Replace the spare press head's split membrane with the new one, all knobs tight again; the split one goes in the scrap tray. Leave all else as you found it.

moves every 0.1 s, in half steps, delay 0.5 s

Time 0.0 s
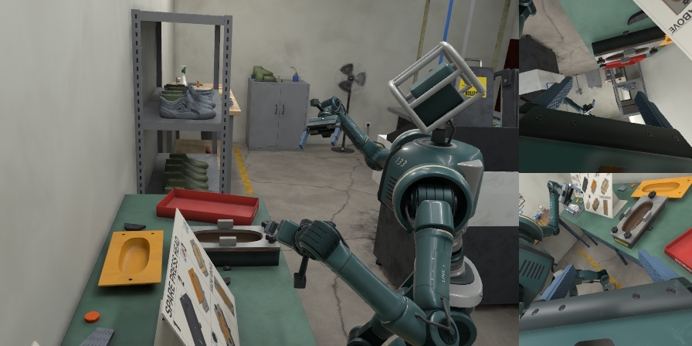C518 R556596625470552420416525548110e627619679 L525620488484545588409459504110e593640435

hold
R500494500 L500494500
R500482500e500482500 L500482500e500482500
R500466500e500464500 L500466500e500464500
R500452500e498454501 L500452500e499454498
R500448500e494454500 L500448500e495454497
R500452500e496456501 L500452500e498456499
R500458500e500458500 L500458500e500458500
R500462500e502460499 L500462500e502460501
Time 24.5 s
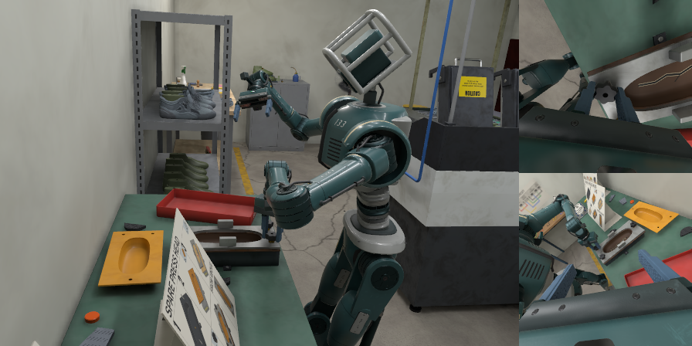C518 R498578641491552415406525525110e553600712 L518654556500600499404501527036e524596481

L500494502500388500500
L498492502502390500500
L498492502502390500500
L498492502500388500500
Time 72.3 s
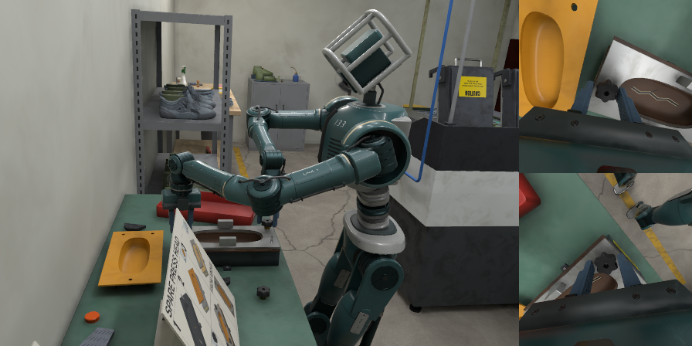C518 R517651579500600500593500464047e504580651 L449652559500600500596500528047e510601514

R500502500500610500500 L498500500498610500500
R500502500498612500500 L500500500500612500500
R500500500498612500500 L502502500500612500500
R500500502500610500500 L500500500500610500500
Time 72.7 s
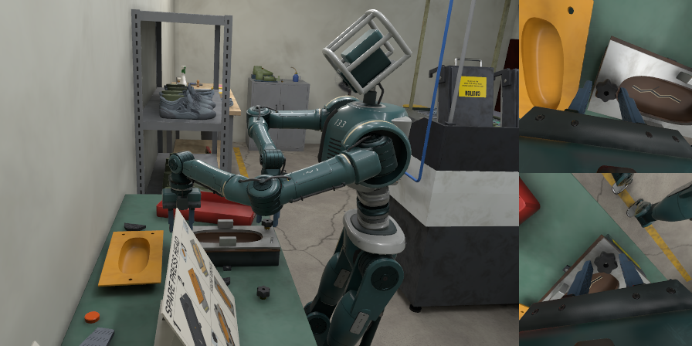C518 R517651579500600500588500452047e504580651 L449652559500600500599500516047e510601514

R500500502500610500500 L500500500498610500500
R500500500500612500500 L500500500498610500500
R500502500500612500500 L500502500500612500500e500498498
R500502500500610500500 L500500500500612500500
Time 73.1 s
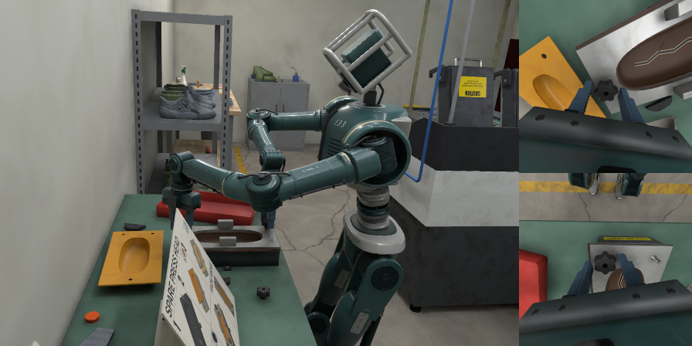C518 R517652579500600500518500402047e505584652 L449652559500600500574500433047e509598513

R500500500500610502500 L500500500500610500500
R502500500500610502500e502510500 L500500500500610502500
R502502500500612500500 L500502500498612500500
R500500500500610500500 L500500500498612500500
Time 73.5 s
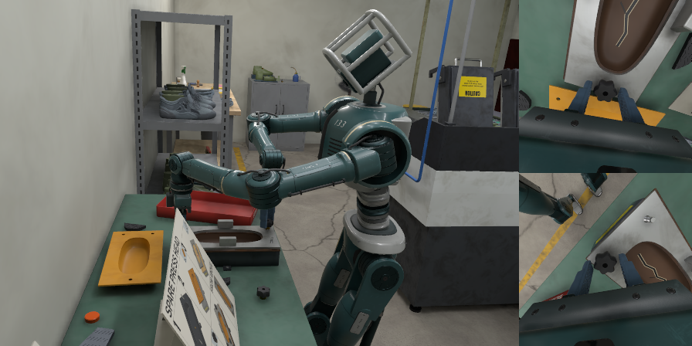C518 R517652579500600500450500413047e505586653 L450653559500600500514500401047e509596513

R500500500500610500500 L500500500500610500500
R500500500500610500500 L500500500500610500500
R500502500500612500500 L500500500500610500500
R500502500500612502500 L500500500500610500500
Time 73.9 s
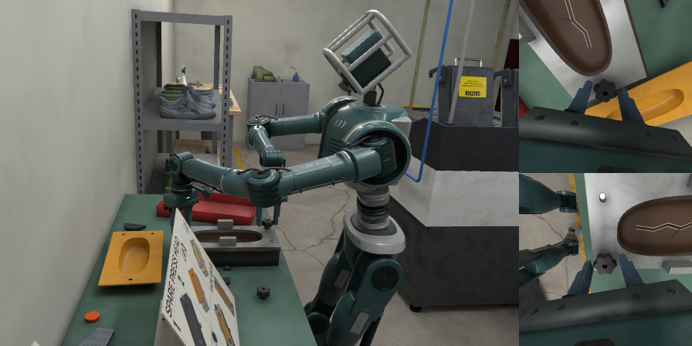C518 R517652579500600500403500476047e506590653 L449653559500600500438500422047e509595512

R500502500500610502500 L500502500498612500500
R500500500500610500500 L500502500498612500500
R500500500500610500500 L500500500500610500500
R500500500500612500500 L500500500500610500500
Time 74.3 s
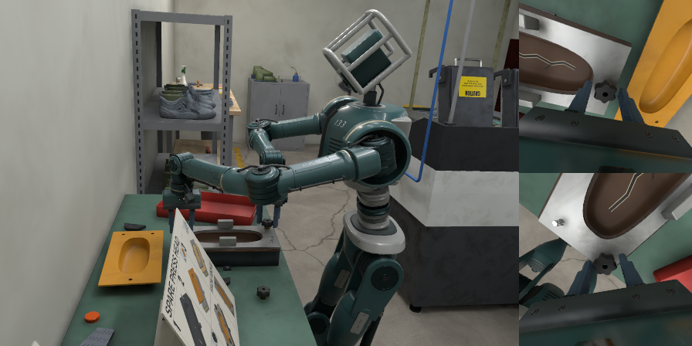C518 R517652579500600500415500553047e507594654 L449653559500600500400500491047e508593512

R502502500500610500500 L500500500500610500500
R500502500502610500500 L500502500500612500500
R500502500502604500500 L500502500498604500500
R500500500500566500500 L500500500498566500500
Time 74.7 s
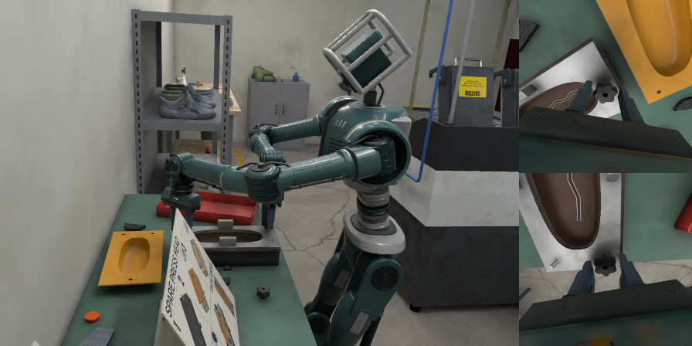C518 R517652579500600500490500599047e508600654 L449653559500600500431500573047e508592512

R500500500500526502500 L500498500500526500500
hold
R502500498500500500460 L500500500500500500460
R500500500500498500460 L500500500500498500460
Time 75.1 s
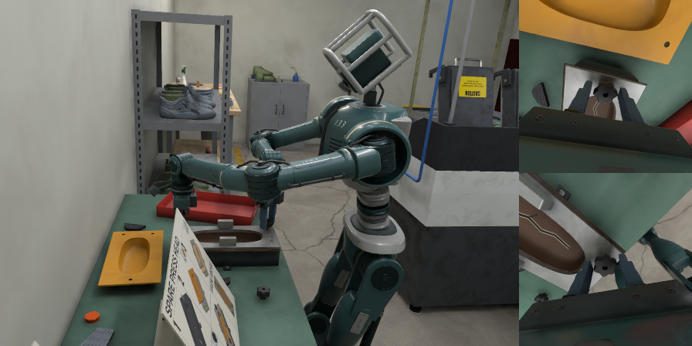C518 R516652579500600500557500582047e510604654 L449653559500600500495500600047e508591511

R500500500500498500460 L500500500500498500460
R500500500500500500462 L500500500500500500463
R500500500500494500500 L500500500500494500500
R500500500500456500500 L500500500500456500500
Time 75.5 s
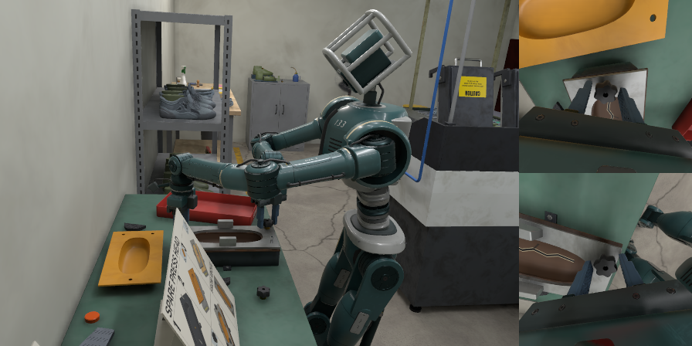C518 R516652579500600500579500562047e511606653 L449653559500600500524500597047e508590512

R500498500500416500500 L500500500500414500500
R500498500500396498500 L500498500500394500500
R500498500500392498500 L500498500502390500500
R500498500500392500500 L500498500502390500500e504512498
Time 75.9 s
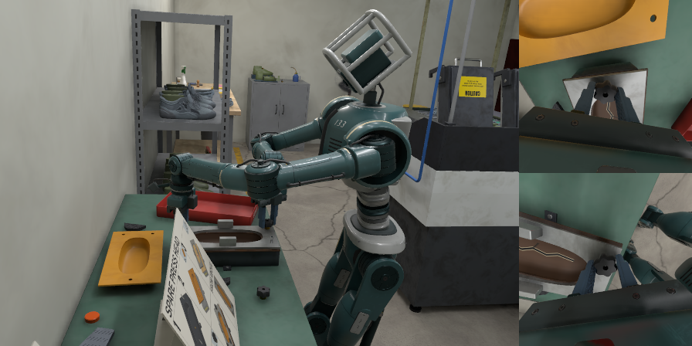C518 R517652579500600500578500562036e511606653 L449653559500600500524500597036e508590512

R500498500500394500500 L500498500502390500500
R500496500500394498500 L500498500502390500500
R500496500500392500500 L500496500502388500500
R500496500500392500500 L500496500502388502500
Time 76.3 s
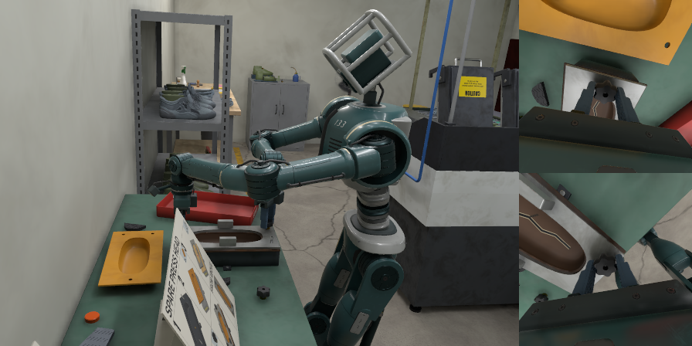C518 R517652579500600500530500595036e509601654 L449653559500600500464500593036e508591512

R500496502500392500500 L500496500502390502500
R500496502500392500500 L500496500502390502500
R498494502502392500500 L500494500502390502500
R498494502502392500500 L500494500502390502500
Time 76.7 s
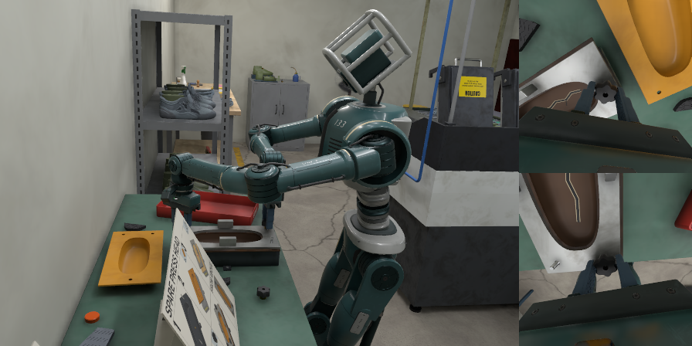C518 R517652579500600500463500593036e508598654 L449653559500600499413501549036e508593512

R498494502500392500500 L498494500502390500500
R498494502500392500500 L498494500502388500500
R498494502502392500500 L498494500500388500500
R498492500502392500500 L498492500500390500500
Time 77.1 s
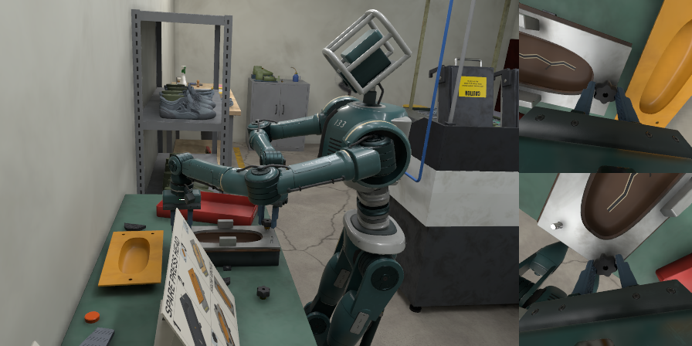C518 R517652579500600500405500531036e506592653 L450653559500600500408500461036e508594512

R498492500502392500500 L498492500502390502500
R498492500502392500500 L498492500502390502500e504516502
R498492500502392500500 L498492500502388500500e504514504
R496492500502392500500 L498490500502388502500
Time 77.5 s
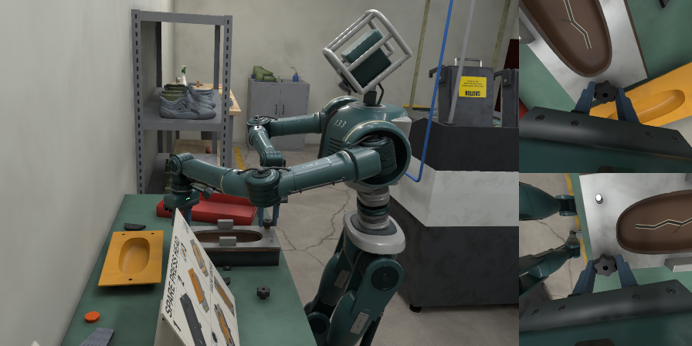C518 R517652579500600500407500463036e506589653 L450653559500600500455500411036e509595512

R496490500500392500500 L498490500502390502500
R496490500500392500500 L498490500502390502500
R496490500500394502500 L498490500502396502500
R496490500500394502500 L498490498502434502500
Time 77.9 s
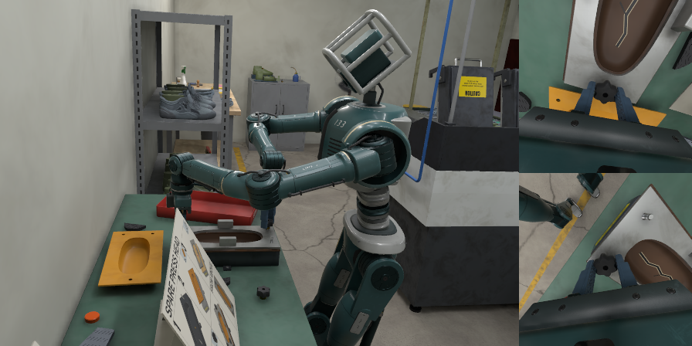C518 R517652579500600500460500408036e505586652 L450653559501600500532499405036e509598513

R496490500500392500500 L500500498500474500500
R496490498500390500500
R496488498500398502500
R496488498500436502500
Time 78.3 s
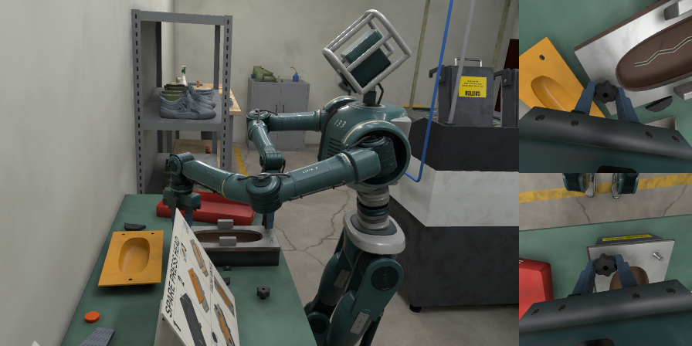C518 R517652579500600500546500411036e505583652 L450653559500600500594499467036e510600514

R498496500500476500500
R498500500500496500500
hold
R498498500 L498498500
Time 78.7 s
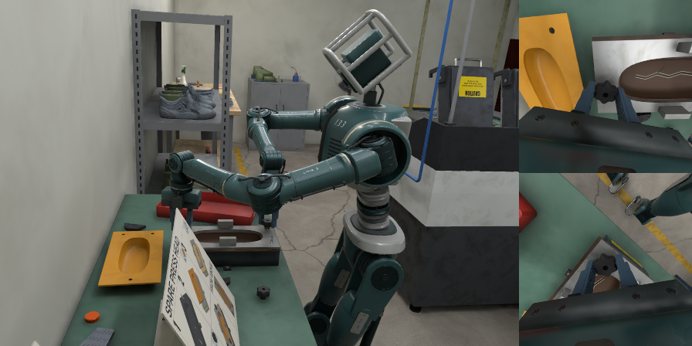C518 R517652579500600500592499460036e505581652 L450652559500600500599500487036e510600514

R498480500 L500480500
R498460500500502500500 L502462498
R490456510500510502500 L516456487500502500500
R481464525500518500500 L535462477
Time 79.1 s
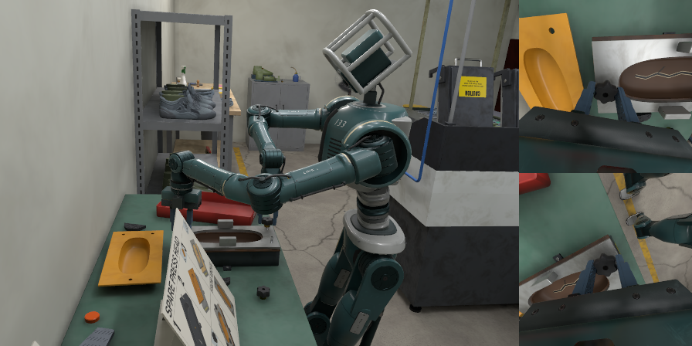C518 R517651579500600500599500488036e504579652 L450652559500600500599500486036e510600514

R469478539500528500500 L559476462500502500500
R462492547500534500500 L576492449500504500500
R460500549500538500500e512490546 L586502441500504498500
R460506549502538500500e511494542 L588502441500504498500
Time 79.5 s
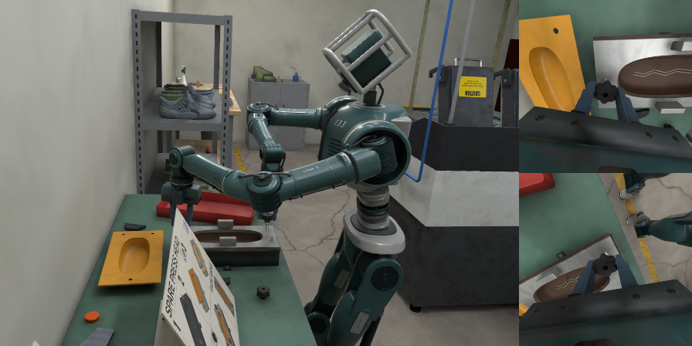C518 R516646579500600500599500487036e504577652 L450647558500600500599500486036e509599513

R463518545502538500500 L588504441500504498500
R469536541500538500500 L588508443500504498500
R471554535500538502500 L584524445500504498500
R475568529500538502500 L576540449500504498500
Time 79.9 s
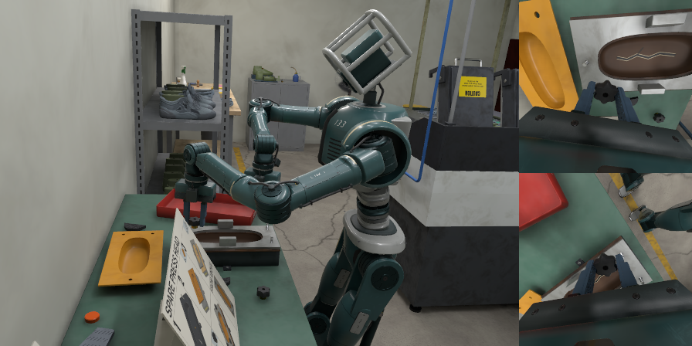C518 R508642589500600500593500463036e506574663 L465643548499600500599501484036e517601495

R479578527500538500500 L566560454500504498500
R481578525500536500500 L559572460
R487572518500526500500 L555578464500502498500
R492562510500514500500 L549576466500504498500
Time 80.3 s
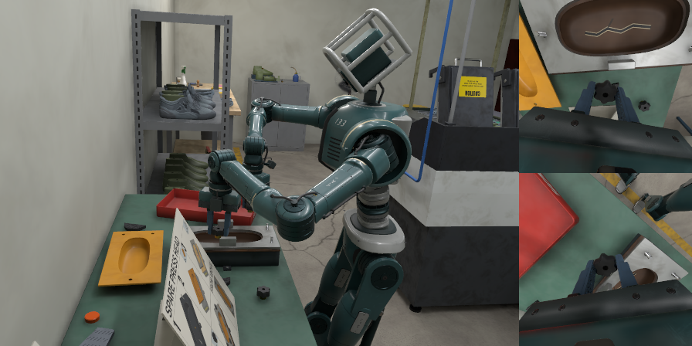C518 R502647596500600500581500442036e508575669 L481644538499600500598501481036e527602482

R496546504 L533568477
R498532502 L518556489
R500518500 L506544496
L500530500
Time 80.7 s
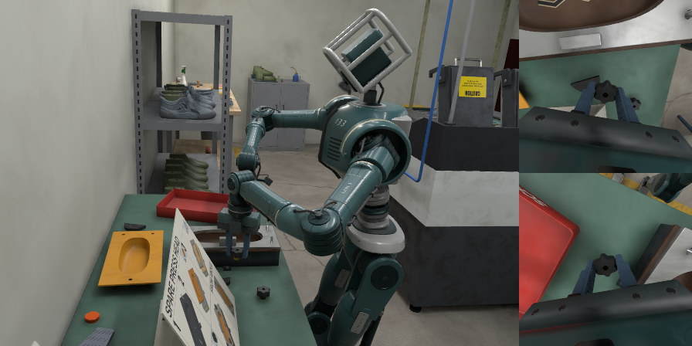C518 R497663601500600501563500422036e510584671 L495657529499600500598501479036e540604471

L498516500
R502506500500500500500
hold
hold
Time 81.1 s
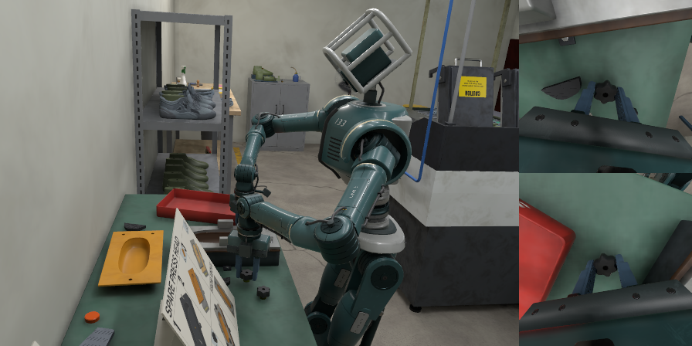C518 R497672602500600500560500420036e510590671 L501671525500600500597500477036e549607467

R502506500500500500518 L498508500500500500518
hold
hold
L500500500
hold
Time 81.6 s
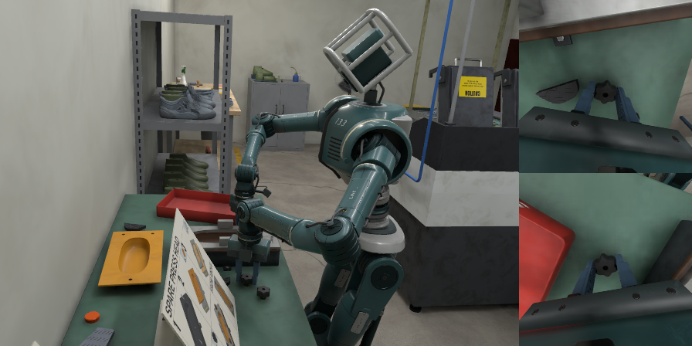C518 R497672602499600500560501420036e510590671 L501673525500600500597500477036e549608467

hold
R498486498 L500486500
R498460498 L500462500
R500446500 L500446500
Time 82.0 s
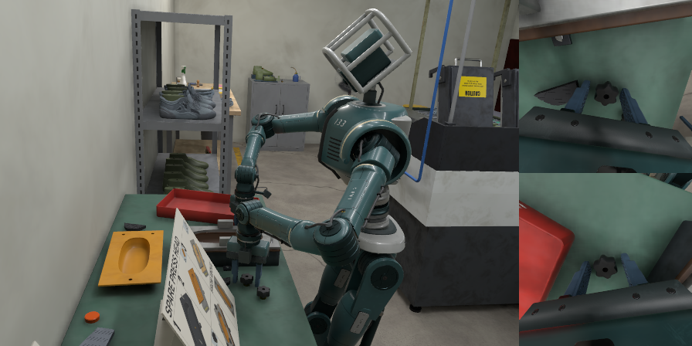C518 R497673602499600500560501420054e510590671 L501674525500600500597499477054e549608468

R502448500 L500448500
R500464500500524498500 L500464500500522500500
R500484500500568498500 L500484500500564500500
R500498502500600500500 L500496500500596500500
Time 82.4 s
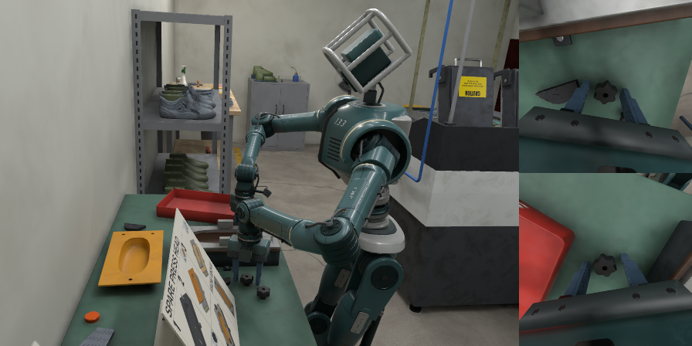C518 R497671602499600500560500420054e510590671 L501672525500600500597500477054e549608467

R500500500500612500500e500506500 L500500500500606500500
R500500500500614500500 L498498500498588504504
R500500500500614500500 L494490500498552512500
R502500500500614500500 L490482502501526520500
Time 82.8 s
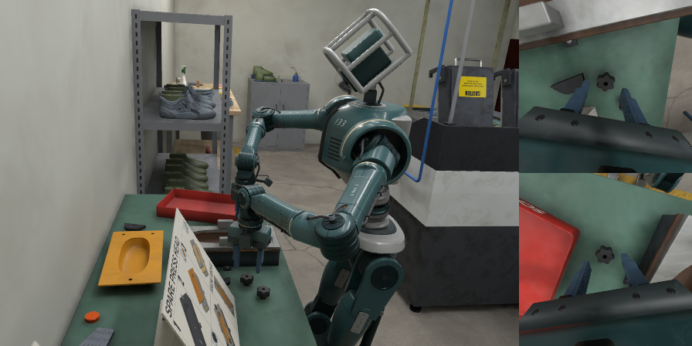C518 R497661602500600500549500413054e510584673 L501662525500600500594500466054e548604466

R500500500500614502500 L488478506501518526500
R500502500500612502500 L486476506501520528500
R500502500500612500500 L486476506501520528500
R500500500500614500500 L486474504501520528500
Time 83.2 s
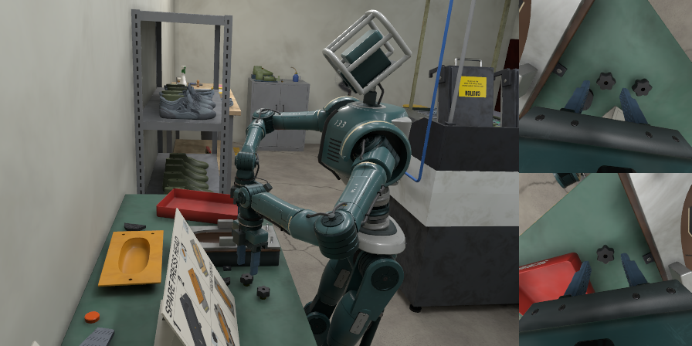C518 R497661602500600501471501404054e510586673 L500662525498600500553501415054e547603465

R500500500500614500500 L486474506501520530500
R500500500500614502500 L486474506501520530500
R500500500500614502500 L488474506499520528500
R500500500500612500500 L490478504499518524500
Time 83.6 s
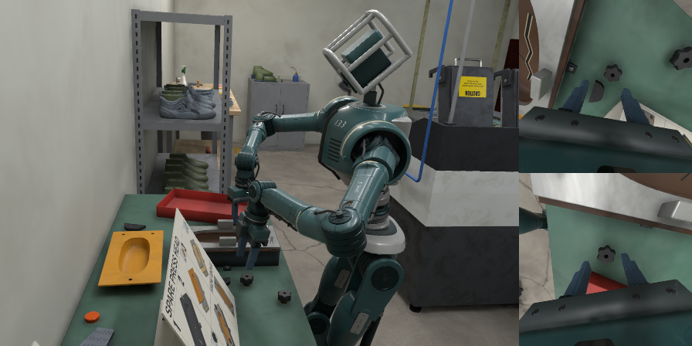C518 R497661602500600500410500456054e511589674 L498657526480598502539510408058e551600463

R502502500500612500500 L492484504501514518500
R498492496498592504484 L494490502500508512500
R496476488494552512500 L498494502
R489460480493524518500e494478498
